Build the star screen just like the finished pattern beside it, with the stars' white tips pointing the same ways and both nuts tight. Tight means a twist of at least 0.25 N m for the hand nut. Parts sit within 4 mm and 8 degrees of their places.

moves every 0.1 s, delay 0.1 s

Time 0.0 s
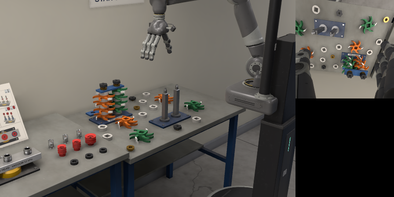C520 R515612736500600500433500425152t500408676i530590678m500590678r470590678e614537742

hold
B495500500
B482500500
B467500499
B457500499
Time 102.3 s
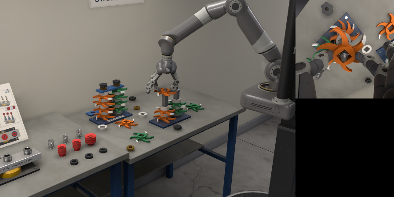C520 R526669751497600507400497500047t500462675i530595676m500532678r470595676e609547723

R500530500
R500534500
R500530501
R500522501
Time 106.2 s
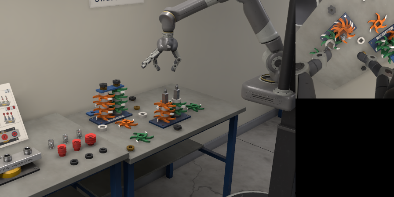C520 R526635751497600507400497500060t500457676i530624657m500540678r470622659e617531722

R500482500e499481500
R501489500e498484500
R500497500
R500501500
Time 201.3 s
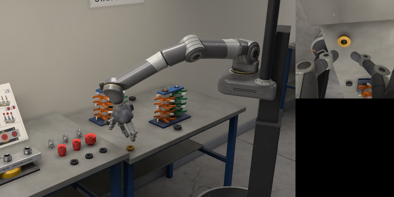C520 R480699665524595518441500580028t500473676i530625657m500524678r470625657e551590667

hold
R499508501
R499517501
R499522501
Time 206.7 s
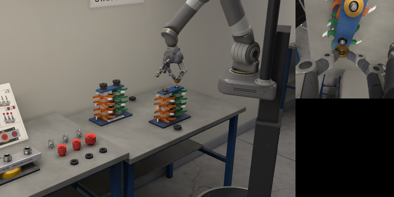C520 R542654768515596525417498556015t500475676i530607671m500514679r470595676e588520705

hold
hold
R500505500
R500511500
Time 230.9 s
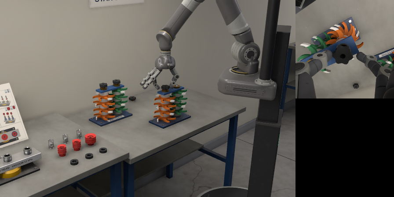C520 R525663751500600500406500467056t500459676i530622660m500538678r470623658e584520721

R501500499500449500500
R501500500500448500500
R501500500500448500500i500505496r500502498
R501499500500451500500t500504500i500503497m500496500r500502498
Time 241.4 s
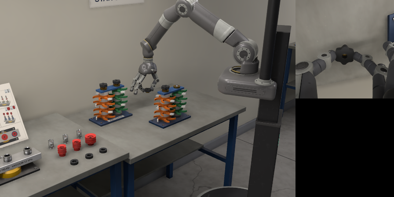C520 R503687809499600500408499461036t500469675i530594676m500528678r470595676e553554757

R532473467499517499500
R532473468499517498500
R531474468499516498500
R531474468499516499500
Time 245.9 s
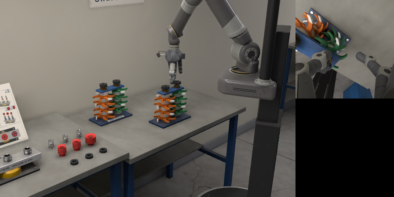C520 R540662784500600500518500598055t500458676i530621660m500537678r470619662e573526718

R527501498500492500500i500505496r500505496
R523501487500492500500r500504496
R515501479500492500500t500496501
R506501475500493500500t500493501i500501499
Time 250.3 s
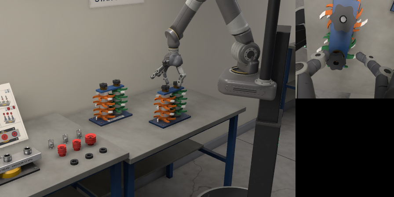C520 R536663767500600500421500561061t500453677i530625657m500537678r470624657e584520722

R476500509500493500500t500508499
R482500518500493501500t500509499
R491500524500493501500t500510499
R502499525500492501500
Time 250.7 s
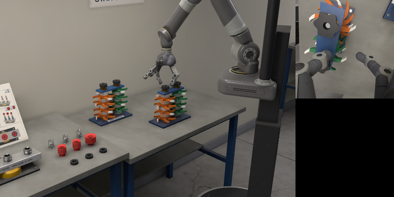C520 R527663771500600500416500554054t500459676i530625657m500537678r470624657e578523723

R512500522500492500500
R519500515500493500500
R523501507500493500500t500497501
R524501497501493500500t500495501
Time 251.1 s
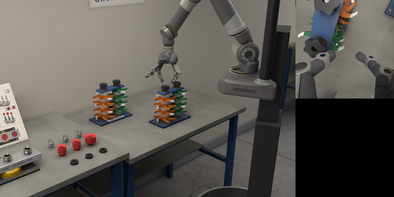C520 R532663780500600499411501546047t500467675i530625657m500537678r470624657e578523729

R522501488501493500500t500493501e516491495
R516501479500493500500t500491501e514492492
R509500474500494500500t500491501
R501500473499495500500t500492501
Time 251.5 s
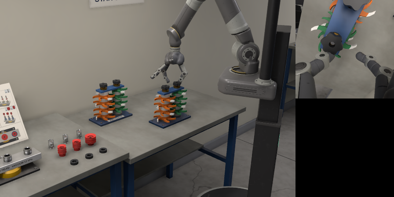C520 R541663776500600500407500536052t500462675i530625657m500537678r470624657e584520728

R496500479500496500500
R498500489500496500500
R503499495499496500500t500504500
R505499498499496500500t500506500
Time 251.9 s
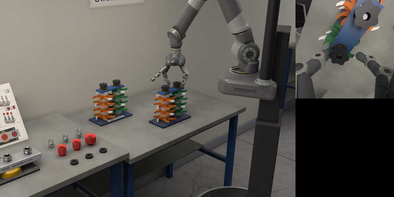C520 R541663769500600500404500529060t500454676i530625657m500537678r470624657e588518726

R505499499500496500500t500506500
hold
hold
R500500499t500502499
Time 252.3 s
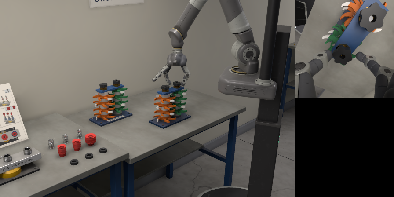C520 R543663768500600500403500525054t500460676i530625657m500537678r470624657e589517726

hold
R500500500500499500500t500505499m500496500
R500500500500493500500t500501500
R500499500500487500500m500496500
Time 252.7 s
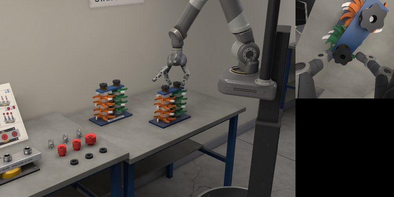C520 R543663768500600500403500523051t500462676i530625657m500535678r470624657e589517726

R500499500500485500500t500499500m500496500
R500499500500485500500m500496500
R500500500500491500500m500496500
R500501500500497500500m500496500
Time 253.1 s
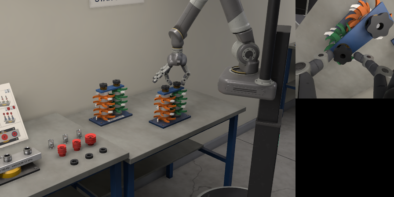C520 R542662768500600500400500502046t500461676i530625657m500531678r470624657e591517728

Rm500496500
Rm500496500
Rm500496500
R500500500500502500500m500496500
R500500500500512500500t500503499m500497499
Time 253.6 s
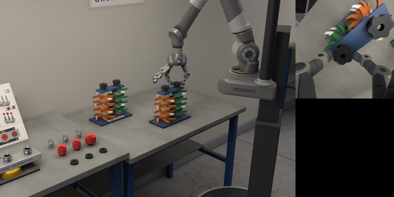C520 R543663768500600500400500500042t500461676i530625657m500526678r470624657e590517728

R500500500500524500500t500511498i500496503m500486495r500495504
R501500501500537500500t500520495i500493506m500473489r500493506
R501500501500546500500t500526492i500493506m500463482r500493506e492503487
R501500501500550500500i500492506r500492506
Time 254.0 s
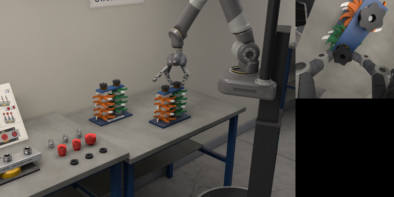C520 R543663768500600500406500535038t500463675i530621660m500525677r470621660e589517726

R500500500500549500500t500526492i500492506m500462482r500492506
R500500500500541500500t500525492i500492506r500492506
R500500500500532500500i500492505r500492505
R499500499500525500500i500492505r500492505
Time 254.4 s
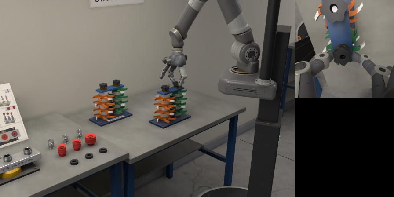C520 R543663769500600500451500587036t500464675i530613667m500524677r470612667e586519720

R499499499500521500500i500492505r500492505
R499499499500517500500i500492505r500492505
R499500499500513500500i500493504r500492504
R498500499500508500500
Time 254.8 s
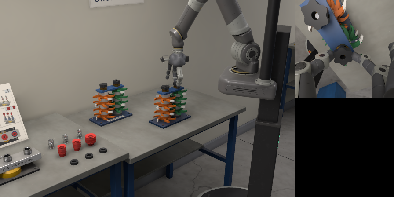C520 R543663769500600500482500598037t500464675i530603673m500524677r470603673e584520718

hold
Ri500498500m500463483r500497501
hold
Rt500519495i500499500m500471489
R498500499t500507499i500501500m500490497r500501500
Rt500499500i500502500m500501500
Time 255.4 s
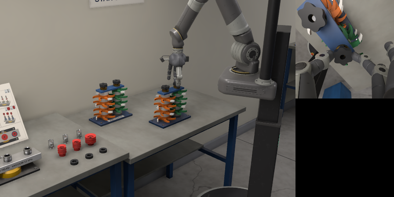C520 R544663769500600500487500599037t500464675i530597675m500525677r470595676e584520717

Rt500498500i500501500m500502500
R499499499t500497500m500502500
R500495500t500496500m500503500
R500489500t500495500i500513493m500509500r500514492
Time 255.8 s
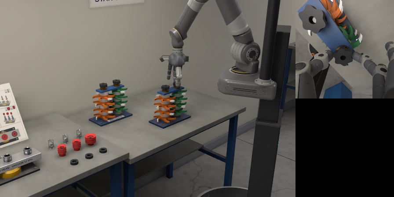C520 R543662769500600500488500599043t500461675i530598675m500528678r470597676e584520717

R500480500t500496500i500516490m500509500r500517490
R501472500i500519487m500508500r500520487
R503464499t500491500i500514489m500512500r500516489e535487500
R505460498t500494500i500511491r500512491
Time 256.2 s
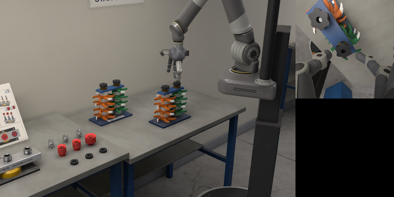C520 R543652769500600500489500599056t500457675i530615665m500537678r470614665e592517717

R507468496t500496500m500507500r500507494
R509478496i500504497r500503497
R510483495
R511484494i500501499r500505496
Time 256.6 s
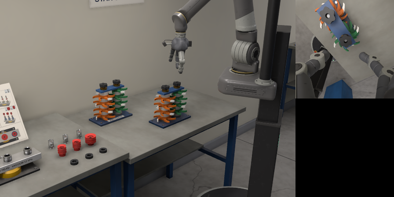C520 R546640767499600500489500599069t500453675i530624657m500545678r470621660e611511723

R515485493r500505496e547501544
R518484492e545504532
R518485491r500501499e538505518
R515490491e525504508
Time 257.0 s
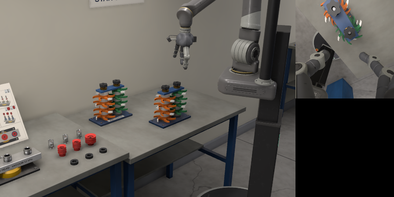C520 R553633764499600500489500599069t500453675i530624657m500545678r470624657e632511740

R509494495e514502502
R504498498
hold
hold
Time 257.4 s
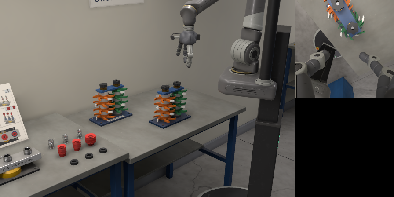C520 R557630762500600500489500599069t500453675i530624657m500545678r470624658e641512743

hold
hold
hold
hold
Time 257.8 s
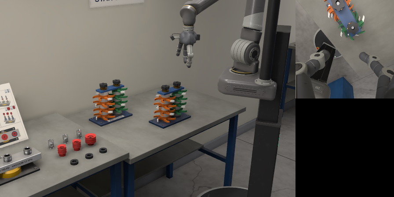C520 R557630762500600500489500599069t500453675i530624657m500545678r470624658e640512743

hold
hold
hold
hold
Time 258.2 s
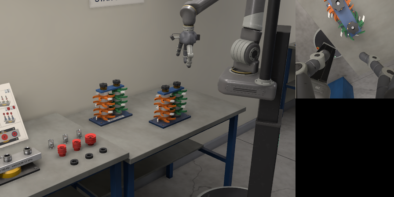C520 R557630762500600500489500599069t500453675i530624657m500545678r470624658e640512743

done
